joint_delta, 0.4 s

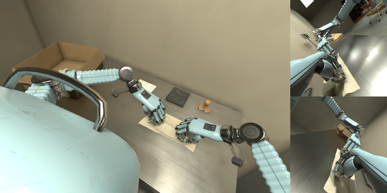R joints 57 64 -40 92 119 -69 -58, 516 -122 932, 0 4 -100, 4 100 4, 1, tips 17 82 125, 24 98 127, 6 100 127, -11 96 123, -28 100 106. L joints 72 61 -59 90 125 -60 -61, 526 54 933, 3 -3 -100, 5 100 -3, 0, tips 16 -83 125, 24 -98 127, 6 -98 127, -11 -93 123, -27 -96 107. Torso joints 332. Camera 135 -91 1462, 66 33 -68, 51 -85 9

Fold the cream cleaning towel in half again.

R493479497480500496474499t500501499i500499500m500500500r500501500l500501500 L480512505517498526505500t500495498i499505498m500501499r500499500l500500500
